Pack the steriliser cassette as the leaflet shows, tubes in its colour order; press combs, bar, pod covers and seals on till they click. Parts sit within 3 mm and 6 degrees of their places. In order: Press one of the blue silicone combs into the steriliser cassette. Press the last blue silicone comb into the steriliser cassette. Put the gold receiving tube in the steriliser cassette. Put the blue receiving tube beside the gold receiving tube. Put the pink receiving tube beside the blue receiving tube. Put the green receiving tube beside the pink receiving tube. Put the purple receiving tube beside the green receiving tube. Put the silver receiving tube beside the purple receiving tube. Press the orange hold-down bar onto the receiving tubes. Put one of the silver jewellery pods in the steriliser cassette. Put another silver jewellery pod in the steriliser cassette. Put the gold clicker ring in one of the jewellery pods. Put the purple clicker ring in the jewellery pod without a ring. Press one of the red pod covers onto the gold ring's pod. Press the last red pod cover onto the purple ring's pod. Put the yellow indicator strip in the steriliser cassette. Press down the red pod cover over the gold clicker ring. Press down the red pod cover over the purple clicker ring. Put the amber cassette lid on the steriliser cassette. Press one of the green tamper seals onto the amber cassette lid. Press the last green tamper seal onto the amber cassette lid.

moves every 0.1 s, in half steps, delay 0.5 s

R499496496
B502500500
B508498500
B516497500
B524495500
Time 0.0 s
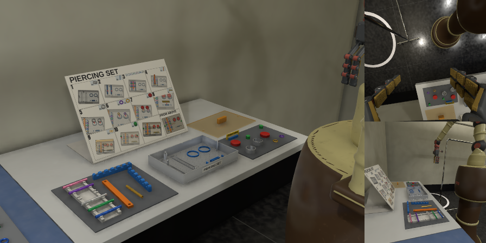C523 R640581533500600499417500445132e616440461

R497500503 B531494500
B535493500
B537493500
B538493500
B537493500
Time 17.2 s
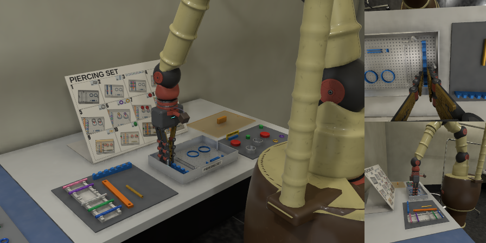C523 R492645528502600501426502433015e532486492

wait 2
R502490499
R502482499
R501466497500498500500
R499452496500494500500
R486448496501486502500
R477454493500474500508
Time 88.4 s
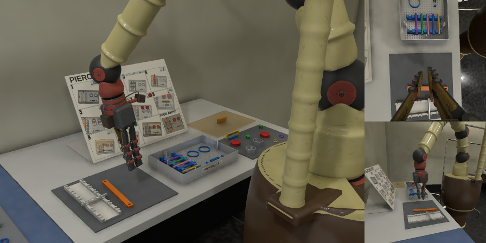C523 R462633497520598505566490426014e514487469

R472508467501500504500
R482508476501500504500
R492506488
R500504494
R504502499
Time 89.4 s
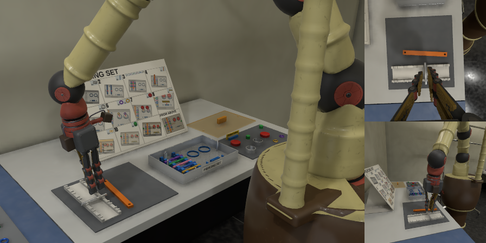C523 R443637475513598512566500425014e506492457

hold
R502502499
R501508497
R499518498500502500500
R499524498
R502524499
R502518499
R502510499
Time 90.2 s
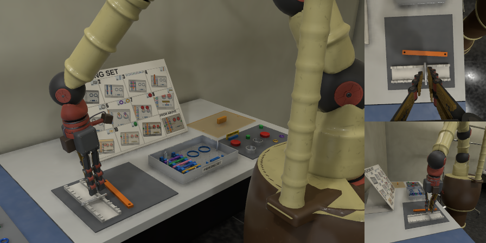C523 R443639475513598511566500425014e505493457

R504504499
R504500499
hold
R502496499500500500492
hold
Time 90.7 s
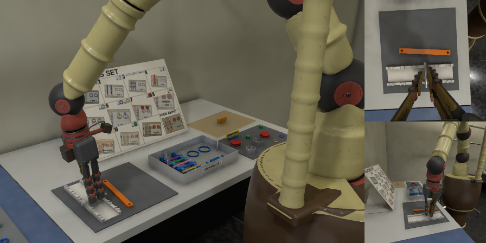C523 R443645475514598511566499424014e502497457

hold
hold
hold
hold
hold
hold
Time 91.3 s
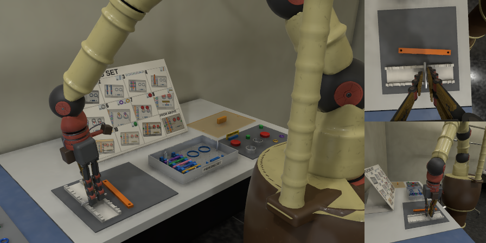C523 R443645475514598511566499425014e502498457

R503496501501502502497
hold
R503496501500500500500
hold
hold
hold
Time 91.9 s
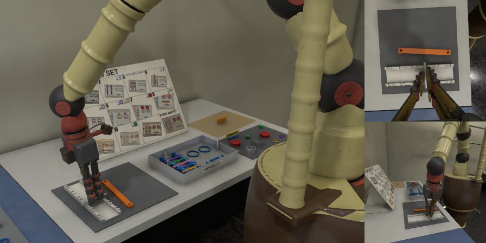C523 R443645475514598511566499424007e502497457

hold
R502490499
R503482501
R503464503
R508452506
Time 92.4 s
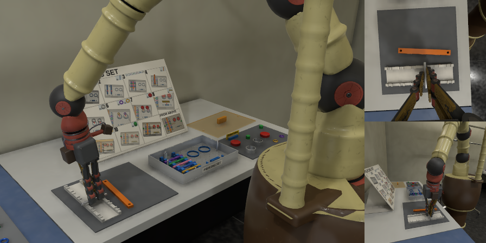C523 R443645475514598511565499424007e502498457

R519446519503500501500
R535454535503500503500
R549470553504500505500
R558484567506500504500
R562494574508500504500
R565496576508498504500
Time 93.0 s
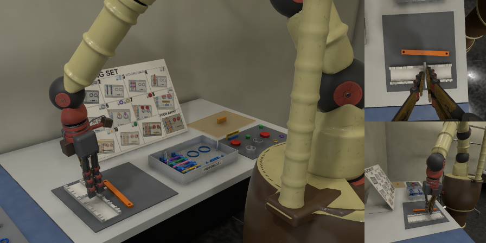C523 R444638476513598511565500424007e507491458

R567496575508498504500
R567496575508500506500
R567496575508500506500
R565496576508500504500
R565496576508500504500
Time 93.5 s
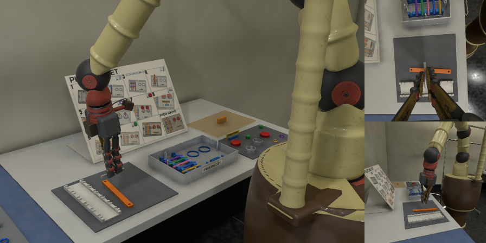C523 R459633495508598516566507425007e518484465

R565498576508498504500
R564500574508498504500
R558500569508500504500
R551504559506500504500
R543508549506500504500
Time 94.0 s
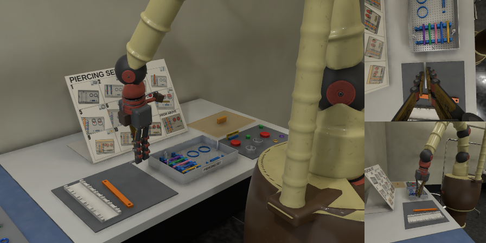C523 R475633513504598521565513426007e529480473

R533510538505500503500
R523508526504500501500
R513506513
R506504504
hold
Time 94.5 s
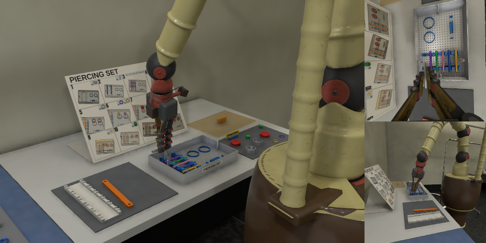C523 R490634531499597525565520427007e537479481

hold
R502496499
hold
hold
hold
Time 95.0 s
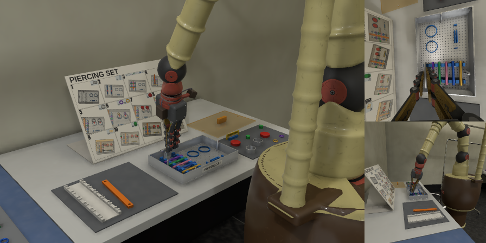C523 R494637536499596528565522427007e538481483

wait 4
R502502499
R502508499
R502514499
R502516499
R503514497501500502500
R503510497
R502504499
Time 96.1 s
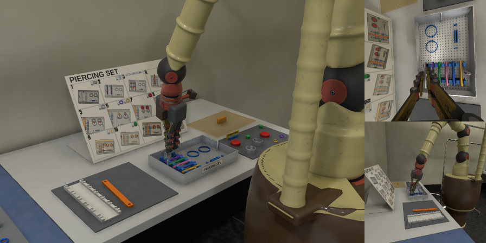C523 R493638536499596528565522427007e537482483

R502504499
hold
hold
hold
hold
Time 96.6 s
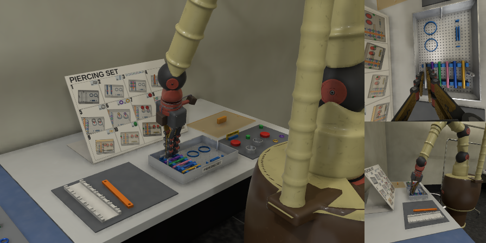C523 R493642536498596528565522427007e536485484

R504496499500500500504
hold
hold
hold
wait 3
R503490501
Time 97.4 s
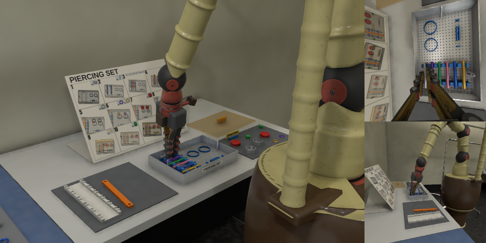C523 R493642536498596528565522427007e536485484

R502482499
R500470494499504503500
R495462485497512503519
R482460472496526506500
R469468457492538509500
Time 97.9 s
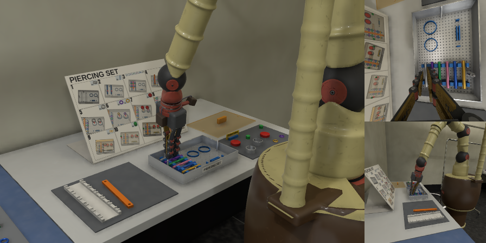C523 R493642536498596528565522427011e536485484

R462482447491548511500
R457494440489554512500
R459498438487558513500
R457498438487558513500
R457498438489558510500
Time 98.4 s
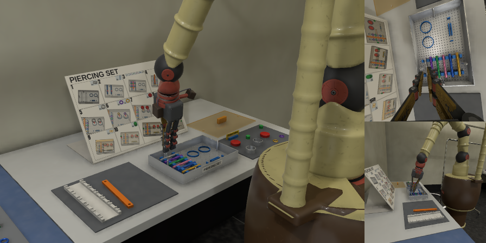C523 R488633529499597524546522414012e537479480

R457498438488558508500
R456498436488558508500
R456498436488558508500
R457496438488560508500
R459498440487558506500
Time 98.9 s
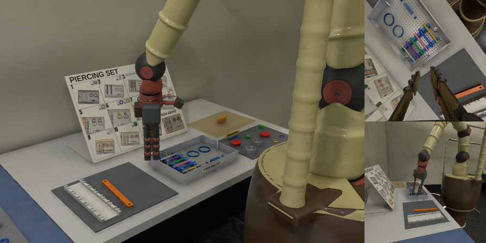C523 R477633514500599517499517401030e532480474

R462502443489554504500
R467508450490548503500
R469510457490540503500
R478514465492532502500
R486514477494522502500
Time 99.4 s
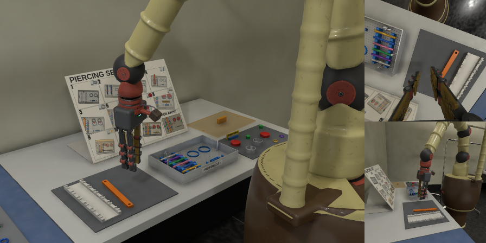C523 R464633496500600506442505418030e526482469

R496516487496514501500
R498510494
R501506497
R502502499500500500500
hold
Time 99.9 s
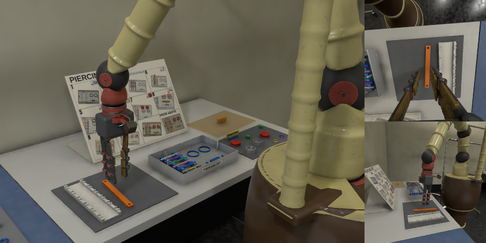C523 R457637487500600500420500439030e520486466

hold
hold
hold
hold
hold
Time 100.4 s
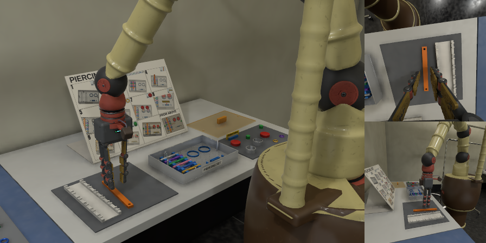C523 R456639487500600500419500441030e518488467

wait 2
R504502499
R504510499
R504520499
R502524499
R504524499
R504518499
R504510499
R502504499
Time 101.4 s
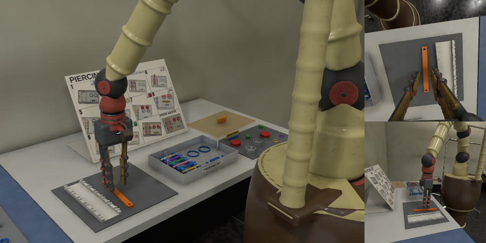C523 R457642487500600500419500441030e517489467

hold
hold
R502496499500500500470
hold
hold
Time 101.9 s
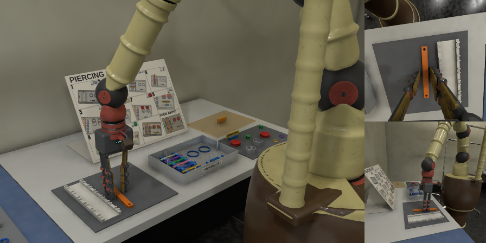C523 R457647487500600500419500441030e515492468

hold
hold
hold
hold
hold
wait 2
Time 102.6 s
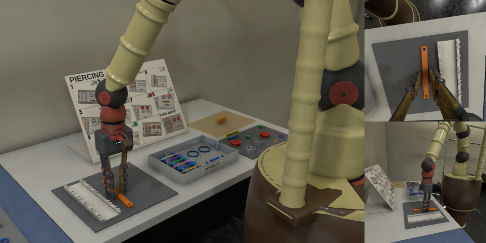C523 R457647487500600500419500441017e515492468

R502490499
R502482499
R502464499
R506450500
R516442510
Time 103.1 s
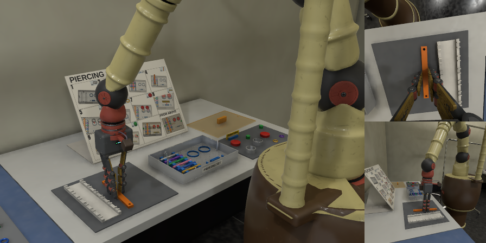C523 R457647487500600500419500441015e515493468

R528446522500498500500
R541460537
R556476549499496498500
R565490557499496498500
R569494562502496499500
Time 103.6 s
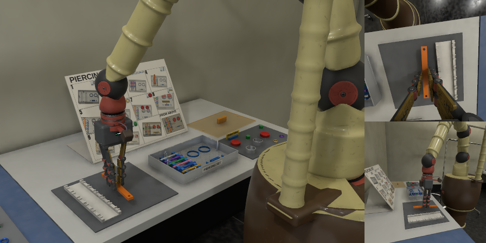C523 R458638487500600500419500441015e520486467

R571498563502496499500
R571496563502496499500
R573498562501496497500
R570498561501494497500
R567500558
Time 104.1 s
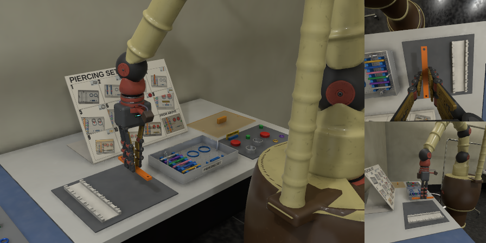C523 R474633502499600500422499438015e530480472

R562502555502496499500
R555506547
R547508540502498499500
R535510529502498499500
R523510518
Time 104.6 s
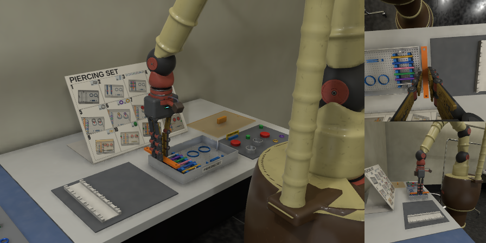C523 R492633519500600499424499435015e539478481

R511508509
R506506504
hold
hold
hold
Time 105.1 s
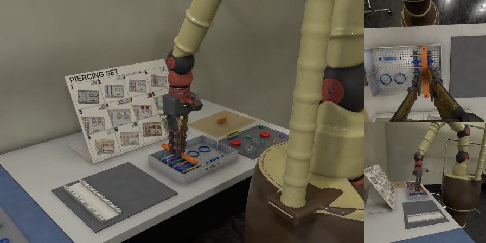C523 R501636527500600500425500433015e543480486

hold
hold
hold
hold
hold
hold
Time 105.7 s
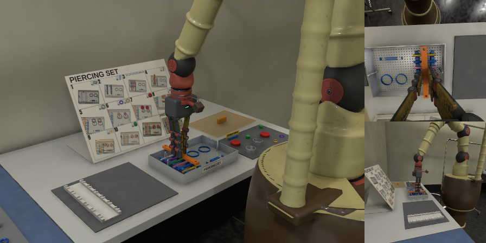C523 R501637527500600500425500433015e543480487

R502500499
R501504497
R503508497500498500500
R504508499
R504506499
R502504499
R502502499
R504502499
R502500499
hold
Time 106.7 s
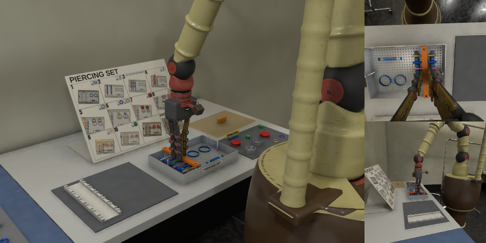C523 R501640527500600500426500433015e541482488

R501498497
R503498497
R504502499
R504508499
R502510499
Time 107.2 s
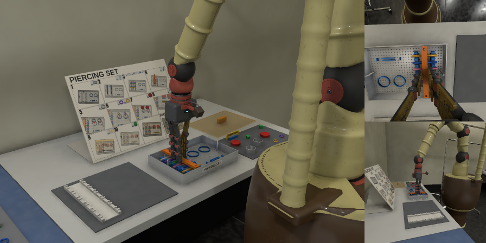C523 R501641527500600500426500433015e541482488

R502508499
hold
hold
R502504499
R502500499
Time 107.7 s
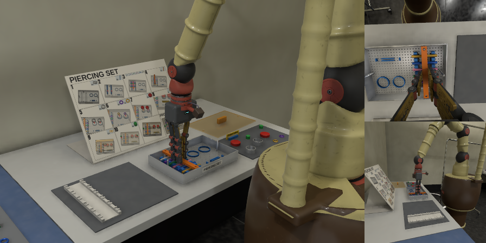C523 R501642527500600500426500433015e540483489

hold
hold
R502496499
R502494499
hold
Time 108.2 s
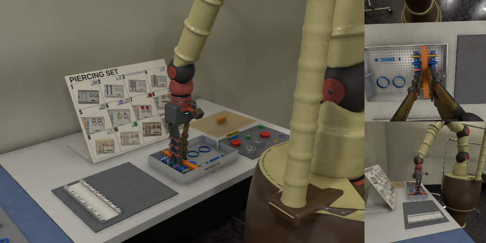C523 R501642527501600500426500433015e540483489

hold
R502496499
R502498499500500500515
R502498499500500500507
hold
hold
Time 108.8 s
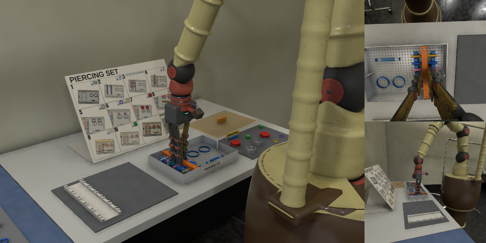C523 R501642527500600500426500433015e540483489

hold
hold
hold
hold
R502490499
R504482499
